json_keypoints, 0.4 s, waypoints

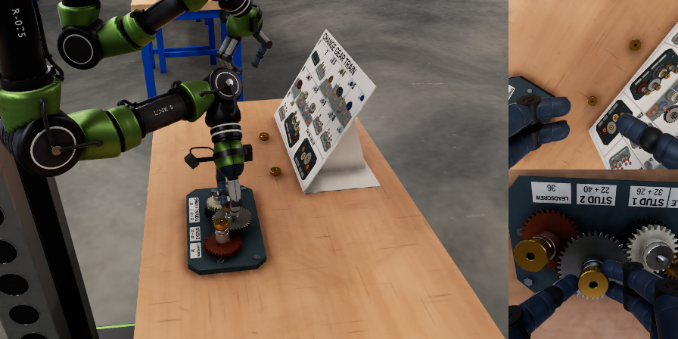R 355 -108 82, -1 -1 -100, -15 99 -1, 21, tips 0 -21 144, 12 16 146, -12 17 147. L 419 203 252, 0 0 -100, 85 52 0, 38, tips 0 28 130, 12 -27 130, -12 -27 131. Base. Camera 327 -951 698, 8 84 -53, 99 -10 -2
{"right": {"points": [355.4, -107.1, 202.2, 357.8, -128.0, 82.3, 351.7, -87.9, 82.1], "thumb": [0.0, -21.3, 144.1], "index": [11.5, 15.9, 145.9], "middle": [-11.5, 16.8, 147.3]}, "left": {"points": [418.7, 203.0, 371.7, 443.3, 217.8, 251.7, 394.1, 187.9, 251.8], "thumb": [0.0, 27.9, 129.7], "index": [11.5, -26.7, 130.4], "middle": [-11.5, -26.9, 130.8]}, "base": [0.0, 0.0, 0.000]}

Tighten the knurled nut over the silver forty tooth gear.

{"right": {"points": [356.3, -106.8, 203.0, 359.3, -131.3, 83.2, 352.3, -84.2, 82.8], "thumb": [0.0, -24.9, 144.2], "index": [11.5, 19.4, 145.9], "middle": [-11.5, 20.2, 147.3]}, "left": {"points": [418.6, 202.3, 371.6, 443.4, 217.2, 251.7, 394.0, 188.2, 251.6], "thumb": [0.0, 27.6, 129.9], "index": [11.5, -26.8, 130.3], "middle": [-11.5, -26.9, 130.6]}}
